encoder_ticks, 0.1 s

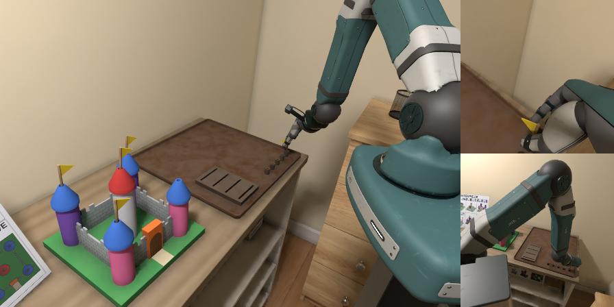R joints 81 47 125 -36 36, 173 -497 61, 38 -15 -91, -33 -94 1, 11, tips 15 28 125, 16 65 126, 6 44 74. Torso joints 741. Base. Camera 402 454 557, -4 -86 -51, -100 -1 9
2968,2583,3471,1637,2461,11,15,28,125,16,65,126,6,44,74,741,0,0,2048

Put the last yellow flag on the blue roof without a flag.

2968,2582,3472,1637,2461,9,15,32,125,16,62,126,6,44,74,741,0,0,2048
